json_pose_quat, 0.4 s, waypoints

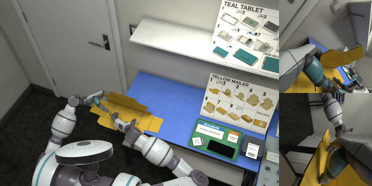R 670 59 817, 83 8 -55, -4 100 7, 103, tips 16 -3 153, 27 121 155, 6 120 155. L 717 172 876, -22 -96 -18, -97 22 0, 85, tips 21 -5 153, 29 -110 154, 6 -109 154. Base. Camera -277 -493 2487, 56 25 -79, 34 -94 -6
{"right": {"position": [0.670, 0.059, 0.817], "rotation": [0.473, -0.002, 0.880, 0.042], "gripper": 0.103, "thumb": [0.016, -0.003, 0.153], "index": [0.027, 0.121, 0.155], "middle": [0.006, 0.120, 0.155]}, "left": {"position": [0.717, 0.172, 0.876], "rotation": [0.500, 0.479, -0.601, 0.399], "gripper": 0.085, "thumb": [0.021, -0.005, 0.153], "index": [0.029, -0.110, 0.154], "middle": [0.006, -0.109, 0.154]}, "base": [0.000, 0.000, 0.000]}

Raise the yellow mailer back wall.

{"right": {"position": [0.672, 0.058, 0.810], "rotation": [0.469, -0.001, 0.882, 0.036], "gripper": 0.104, "thumb": [0.021, -0.004, 0.153], "index": [0.030, 0.120, 0.155], "middle": [0.006, 0.121, 0.155]}, "left": {"position": [0.739, 0.170, 0.883], "rotation": [0.542, 0.520, -0.551, 0.363], "index": [0.030, -0.110, 0.155], "middle": [0.006, -0.111, 0.155]}}
